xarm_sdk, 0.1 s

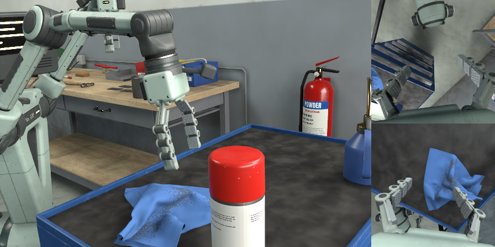R 587 -524 80, 16 -8 -98, -41 -91 1, 104. L 406 -36 244, 0 0 -100, 0 100 0, 116. Camera 576 -1196 331, 3 96 -27, 100 -4 -6
right.set_servo_cartesian([587.3, -523.7, 79.6, 179.4, -10.5, -23.9])
right.set_gripper_position(760)
left.set_servo_cartesian([405.6, -35.9, 244.3, -179.9, 0.0, -180.0])
left.set_gripper_position(850)

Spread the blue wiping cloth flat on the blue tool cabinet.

right.set_servo_cartesian([590.5, -519.2, 81.3, 179.9, -10.0, -21.4])
left.set_servo_cartesian([405.6, -35.9, 244.5, -179.9, 0.0, -180.0])
